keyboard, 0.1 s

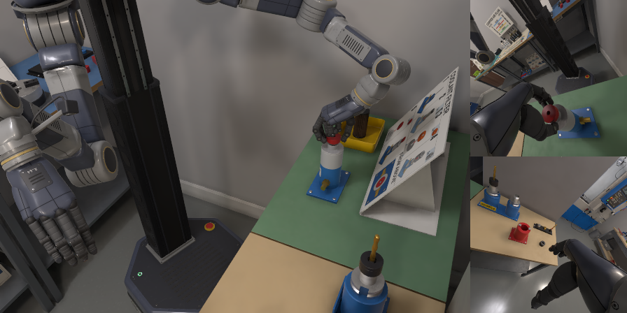R -312 508 456, 0 100 0, 65 0 -76, 96, tips 15 -12 123, 21 106 124, 4 106 125, -13 107 122, -28 104 102. L 219 664 883, 1 100 1, 99 0 -15, 36, tips 14 -21 124, 24 -72 125, 6 -72 125, -10 -43 55, -22 -42 50. Base. Camera 838, -5 63 78, 100 7 0

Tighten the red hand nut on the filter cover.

L> q12 z11 thumb 0 2 0 index 0 -1 0 middle 0 -2 0 ring 0 1 2 little -1 1 2
